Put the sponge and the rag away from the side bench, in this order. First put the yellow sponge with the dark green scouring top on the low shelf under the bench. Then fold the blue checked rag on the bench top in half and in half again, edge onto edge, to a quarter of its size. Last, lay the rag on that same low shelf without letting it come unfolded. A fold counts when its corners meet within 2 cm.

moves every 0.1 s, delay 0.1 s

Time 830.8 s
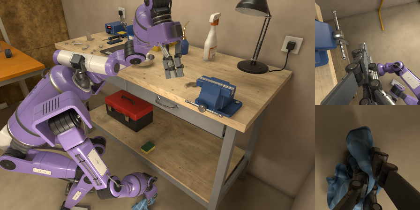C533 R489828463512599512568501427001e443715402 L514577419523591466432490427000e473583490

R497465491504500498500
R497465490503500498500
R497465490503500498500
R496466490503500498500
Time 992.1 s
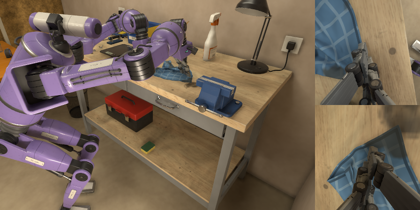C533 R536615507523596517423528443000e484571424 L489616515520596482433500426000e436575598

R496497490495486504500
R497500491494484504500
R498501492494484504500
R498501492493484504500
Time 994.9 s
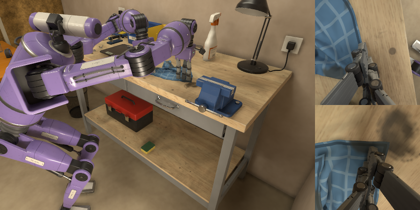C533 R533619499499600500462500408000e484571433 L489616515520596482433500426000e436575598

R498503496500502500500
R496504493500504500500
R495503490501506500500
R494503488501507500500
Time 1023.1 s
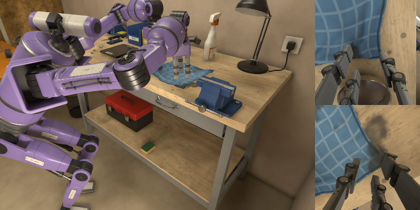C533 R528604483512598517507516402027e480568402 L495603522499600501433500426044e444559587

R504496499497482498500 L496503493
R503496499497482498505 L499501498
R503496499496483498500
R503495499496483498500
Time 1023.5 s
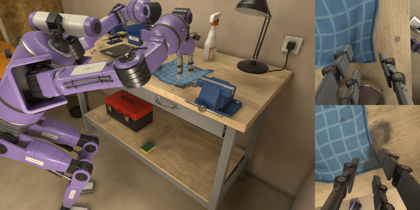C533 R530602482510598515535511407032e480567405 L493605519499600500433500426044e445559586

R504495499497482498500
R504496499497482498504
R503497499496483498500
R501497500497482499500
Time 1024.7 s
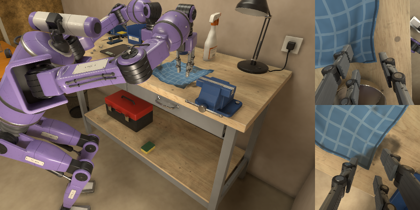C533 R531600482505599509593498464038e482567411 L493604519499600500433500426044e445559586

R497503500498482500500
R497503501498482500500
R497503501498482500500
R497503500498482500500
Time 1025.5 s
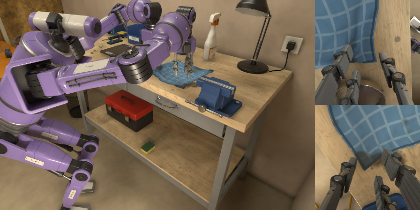C533 R528603482501600506598498519039e482567412 L493605519499600500433500426044e445559586

R497503501498482500500
R497503501498482500500
R497503500498482500500
R497503500498482500503
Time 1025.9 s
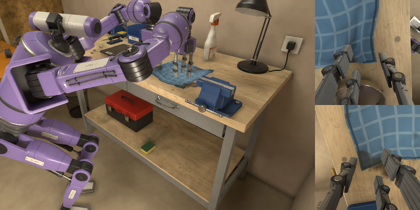C533 R527604482500600503589498546039e482566413 L493605519499600500433500426044e445559586

R497503500498482500500e498492501
R498503501499483500500
R498501500499486500500
R499502500499489500500
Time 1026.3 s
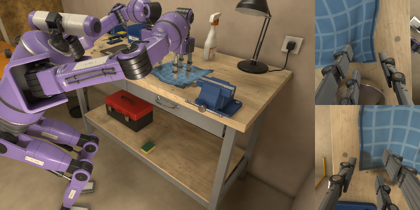C533 R526605482500600501573500568042e481564413 L493604519499600500433500426044e445559586

R500501500
hold
R499499500500500500500
hold
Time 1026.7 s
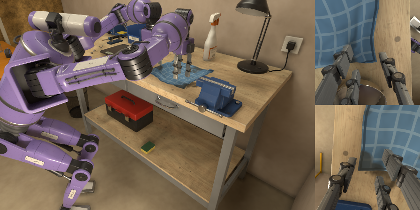C533 R526606482500600500568500573043e482565414 L493605519499600500433500426044e445559586

R500500500
Re499496500
hold
hold
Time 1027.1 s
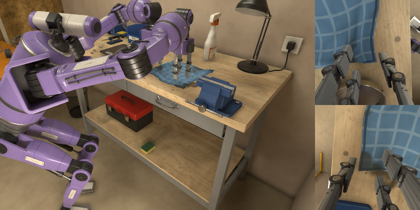C533 R526606482500600500568500573042e481564414 L493605519499600500433499426044e445559586

R500506500 L500507500
R500513499 L499515499
R500519499 L499521499
R501520499 L499522500
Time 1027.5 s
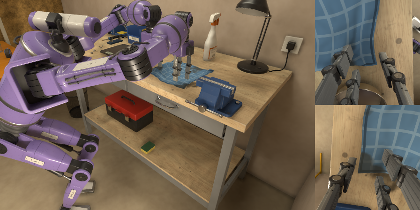C533 R525609482500600500568500573042e482565413 L493609519499600500433500426044e445560586

R500517500 L499518500
R500512500 L499512500
R500507500 L500508500
R500505500 L500505500
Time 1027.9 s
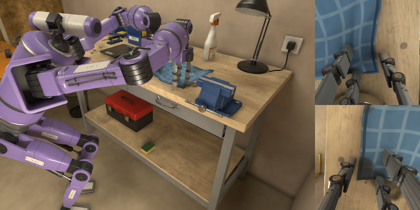C533 R526616482500600500568500573043e482569412 L493616519499600500432500426044e445563587

R500504500 L500502500
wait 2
L500500500
hold
R500501500 L500501500
R500502500 L500502500
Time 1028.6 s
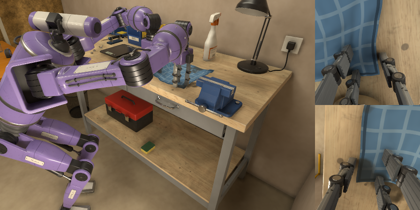C533 R526617482500600500568500573042e482570411 L493617519499600500433500426044e445564588

R500504500 L500502500
R500504499 L500502500
R500505499
L500503500
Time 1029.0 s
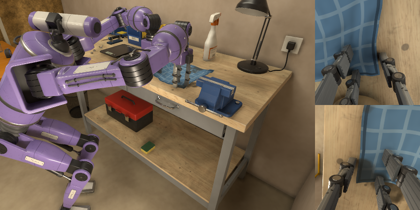C533 R526617482500600500568499573043e482570411 L493617519500600500433500426044e446564588

hold
R500504500
hold
R500504500499500501460 L500503500499500500460
R500504500499500501460 L500503500499500500460
R500504500499500501460 L500503500500500500460
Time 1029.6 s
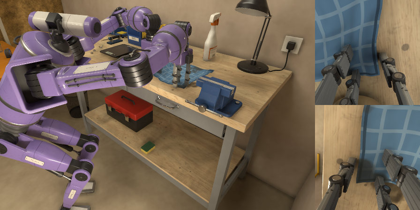C533 R526618482501600500568499573043e482570411 L493617519500600500432500426044e445564588

hold
L500503500499501501490
R500505499499500501490 L500502500499500501492
R500504499499500501491 L501502500499500500490
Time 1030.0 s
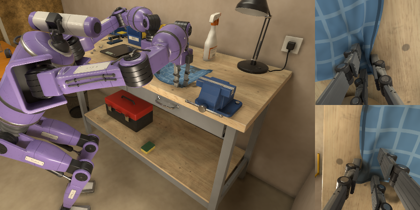C533 R526618482501600500568499573017e482570411 L493618519500600501432500427019e446564588

R501504500500500501490 L501503500499500500490
R501504500500500501490 L501503501500500500490
R501505500499500501490 L500503500500500500492
R500504500499500501492 L500502500500500500493
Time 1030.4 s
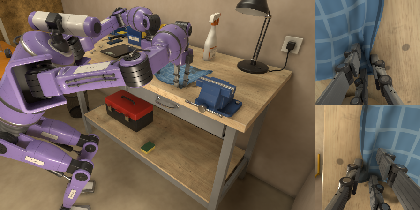C533 R526618482500600501568499573016e482570411 L493618519500600500432500427014e446564588

R500503500500500500495 L500502500499500500493
R500505500500500500500 L500503500499500500493
hold
hold
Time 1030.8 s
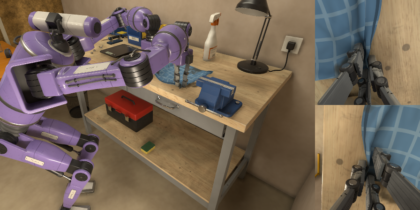C533 R526618482501600500568500573001e482570411 L493618519500600500432500427004e445564588

hold
L500503500
R501504499 L500503500500500501495
hold
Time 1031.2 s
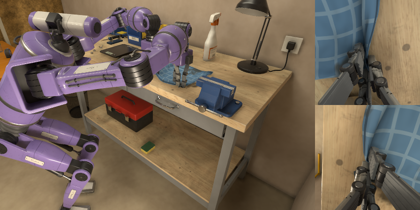C533 R525618482500600500568500573000e482570411 L493618519500600500432500427003e445564588

hold
hold
L500502500
hold
L501503500
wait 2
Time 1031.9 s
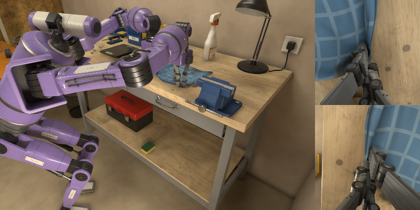C533 R525618482500600500568500573000e483571411 L493618519500600500432500426000e446565588

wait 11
L500502500
hold
hold
hold
L500503501
hold
hold
hold
hold
hold
hold
hold
hold
hold
hold
R499499498 L499498499
R498492496 L497491497
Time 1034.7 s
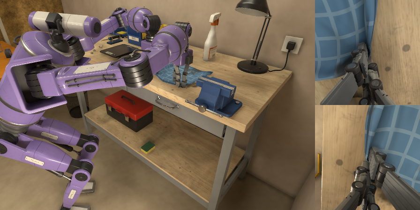C533 R525618482500600500568500573000e483571411 L493619519500600500432500426000e445565588

R496483493 L495483494
R492478491 L492478491
R490479489 L489479488
R489483487 L485483485
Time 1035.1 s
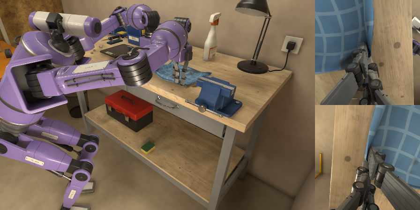C533 R523612480500600500568500573000e481568408 L491612516500600500432500426000e446562587

R488486486 L483486482
R486488485 L481489480500500500500
R485490484 L479489480
R486491484 L480490480e504489491
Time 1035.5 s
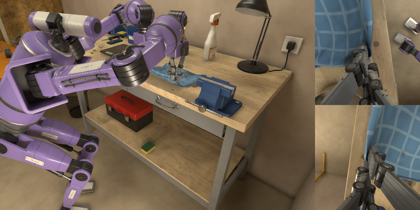C533 R518606474500600500568500573000e479565402 L483605508500600500432500426000e448559583

R488492487e493493486 L484492484
R491494490e493491489 L488495488
R496497495e496495494 L493498494
Re499498499
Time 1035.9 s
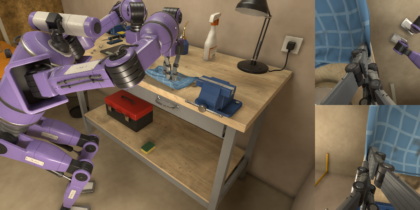C533 R512602468500600500568500573000e476562395 L476602501500600500432500426000e450555580

R501501500
hold
hold
R503497503 L503495503501500500500
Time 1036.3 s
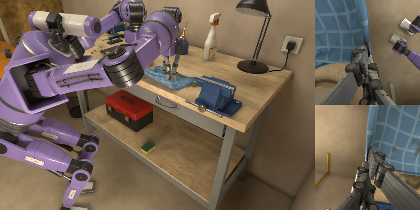C533 R512602467500600500568500573000e475561395 L476602501500600500432500426000e450555580

R506493507501500499500 L506490507501500499500
R509490510502500498500 L509485511502500498500
R511488512503500497500 L511481513503500498500
R512488513503500497500 L512480513503500498500
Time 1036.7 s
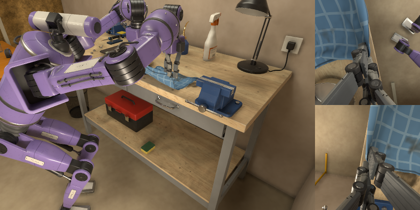C533 R514599470501600501568498573000e476560397 L478598503501600502432502426000e449554580

R512489513502500497500 L512482513503500497500
R512489514502500497500 L512483515503500497500
R512489514503500497500 L513482515503500498500
R512490514503500497500 L514483515503500498500
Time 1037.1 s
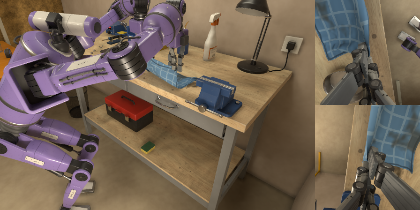C533 R520594476505600505568493573000e477558403 L483589509505600506433508427000e448552580

R512492514502500497500 L514485515503500497500
R510494512502500498500 L511488513
R507496509 L508491510502501498500
R504498504501500499500 L504495505
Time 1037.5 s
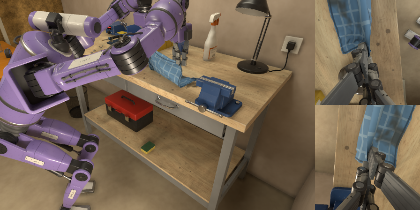C533 R525590482508599509568488573000e478557409 L489583516508599509433512427000e447551580

L501498501
R501500499
hold
hold
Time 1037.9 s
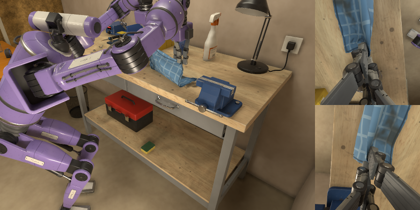C533 R526589483509599510568487572000e478557410 L490581517509599510433514427000e447550580

hold
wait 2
R501503500500500499500 L500506500
R502506501 L501512501501500500500
R503509502501500499500 L502517502501500499500e498503503
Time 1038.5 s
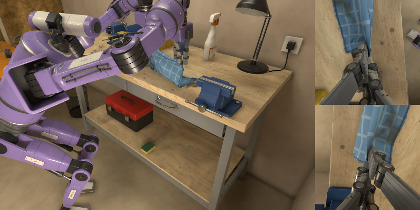C533 R526590483510599510568486572000e478557409 L491583517510599510433514427000e447551580

R504511502502500499500 L503521502501500499500e498504504
R504512502502500498500 L502523501502500499500
R504512502 L502523501502500498500
R504513502501500498500 L503522502501500498500
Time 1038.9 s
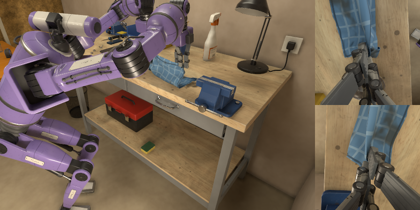C533 R528595484512599513567483572000e479560408 L492592518511598513433517428000e447553581

R504514503502500498500 L503521503501500498500
R504515503502500498500 L502521503502500498500
R503516502502500498500 L502520502502500498500
R502518502503500498500 L502519502502500498500
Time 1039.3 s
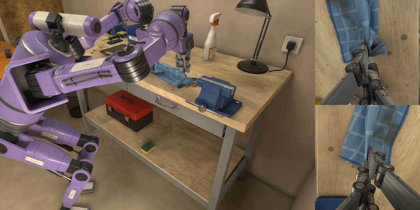C533 R529601486514598515567479572000e480563406 L493602519514598516434521428000e447557583

R502518502503500498500 L502518503502500498500
R502515502502500498500e499505493 L502515502502500499500
R502511502 L501511502502500499500e500500500
R501505501 L500506501
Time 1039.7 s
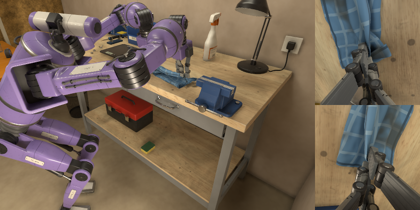C533 R530609487517597518566475571000e480567403 L494609520517597519434525429000e448560584

hold
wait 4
L500499500
hold
hold
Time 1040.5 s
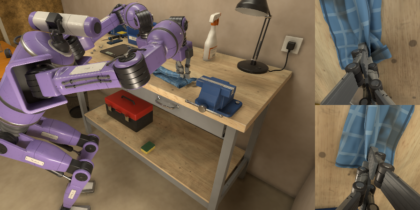C533 R530609487517597518566475571000e480567403 L494610520517597519434526429000e447559584

L499500500
hold
L500500501
R502501502 L503501504
R504503504 L505502507
R507504506 L508504510
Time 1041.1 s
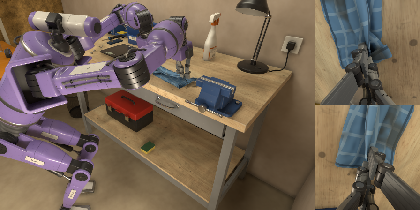C533 R530610487517597518566475571000e480567404 L494610520517597519434526429000e447559584

R509504508 L510504513
R509505509 L511505514
R508506508 L510506514
R508507507 L509507512
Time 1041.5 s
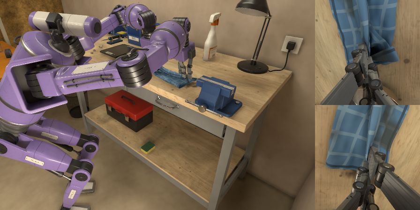C533 R534611490517597518566475571000e481568408 L498611525517597519434526429000e446561586

R508507507 L507508509
R506507505 L505507507
R504506503500500499531 L503506505500500500531
hold
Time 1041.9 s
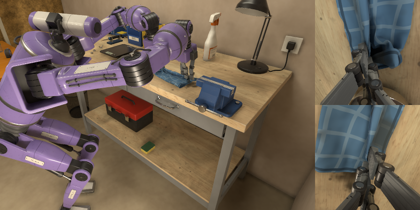C533 R537615494517597518566475571000e483570412 L502615529517597519434526429000e445563588

L500501501
R501500499
hold
R500500501
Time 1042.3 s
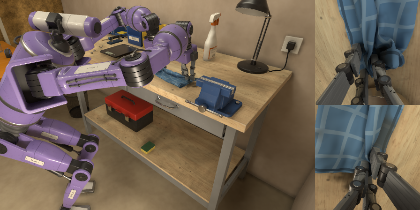C533 R537615494517597518566475571006e483571412 L502615530517597519434525429023e444563588

hold
L500500500
hold
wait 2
R500500500497500503500 L501500500497500503500
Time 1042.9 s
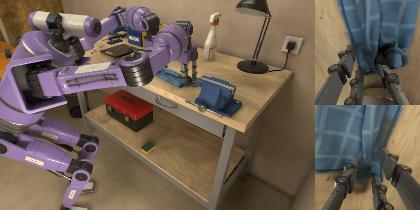C533 R537615494517597518566475571031e483571412 L502615530517597519434526429031e444563588

R501501501494500506500 L501501502494500506500
R506502505494500506500 L503502507494500506500
R510502506495500504500 L506501510495500504500
R511501506 L507500512
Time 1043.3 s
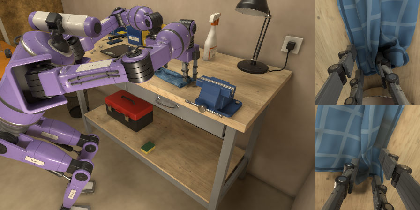C533 R539616495511599512567484572031e483570420 L503616531511599513433517428031e444564589

R512500507 L506500513
R513500508500500500500 L506500514
R513500508 L507500514
R513501508 L507500514
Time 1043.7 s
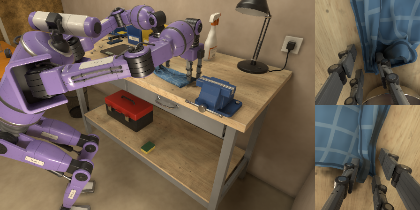C533 R544616498509599510568487573031e484570429 L506616537509599510433514427031e442565591

R513500508 L506500514
R514497508 L506498514e496498502
R513493508 L505495513e497497501
R508483505 L503484509e497494500
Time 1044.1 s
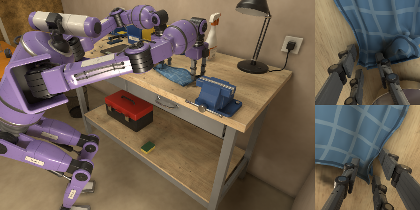C533 R550616502508599510568487573031e483570440 L509616543509599510433514427031e440565592

R502473502500500499520 L499473504499500500520
R491470497 L489470496496500499500
R480473492499500500540 L481472490494500499540
R474474488 L476474486493500499500
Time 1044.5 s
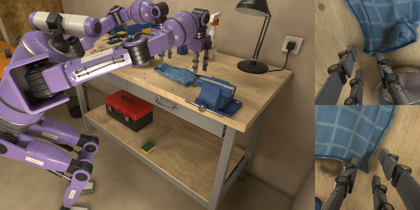C533 R550606503509599510567486573033e481565445 L508606545510599507433512427031e438562593

R471475487500499500540 L474475484492500499540
R470475487501499500526 L473476483492500499540
R471476488500500501518 L474476484492500499531
R476480490500500501500 L478481487493500500500
